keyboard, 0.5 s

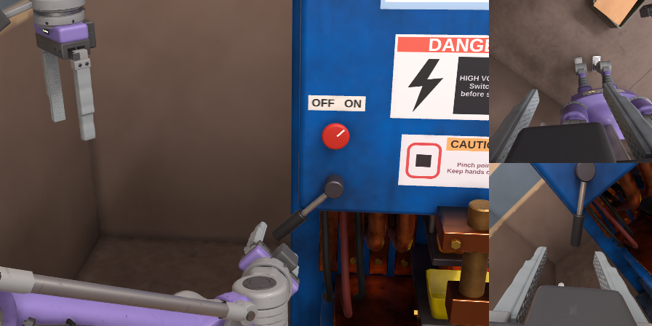R 38 581 983, 12 19 97, 69 69 -22, 58. L -241 353 935, 0 100 0, 61 0 -79, 80. Camera 1695, -1 41 91, 100 2 0

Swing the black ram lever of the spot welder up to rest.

R> d12 f27 w31 i9 l1
